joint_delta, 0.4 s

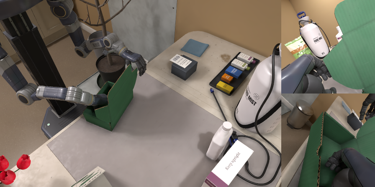R joints -8 34 -19 69 39 -74 -63, 521 48 768, 17 0 -99, 9 100 1, 46, tips 15 16 124, 21 77 125, 4 78 125, -13 78 121, -27 80 109. L joints 41 11 -28 108 14 -52 7, 559 283 890, 50 -12 -86, -85 -27 -45, 24, tips 15 -27 125, 21 -66 125, 4 -66 125, -13 -67 122, -27 -70 110. Torso joints 535. Base. Camera 1181 -284 1719, -47 44 -76, 73 68 -6

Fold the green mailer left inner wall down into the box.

R498498495483491503496505t500498500i502504501r500500500l500500500 L487403493578472507501501t500500500i500500500r500499500l500500500 T499 B500500500
